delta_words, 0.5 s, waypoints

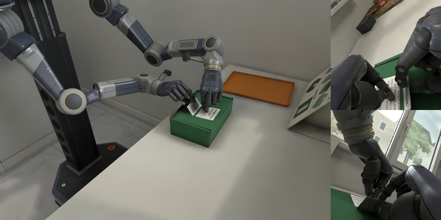R 78 467 715, 71 51 -49, 27 -84 -48, 0, tips 17 38 123, 20 55 124, 7 45 62, -10 43 56, -22 42 51. L 123 483 688, -4 98 -21, 20 21 96, 0, tips 9 -54 119, 19 -37 119, 7 -46 62, -10 -43 56, -22 -42 51. Base. Camera 565, -2 57 82, 100 4 0

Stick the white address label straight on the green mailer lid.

R left 14 away 8t502504498i500500500m500500500r500499500l501499500 L down 4 tipaway 0 open 1t510480488i504515490m500502501r500500500l500500500 B500500500
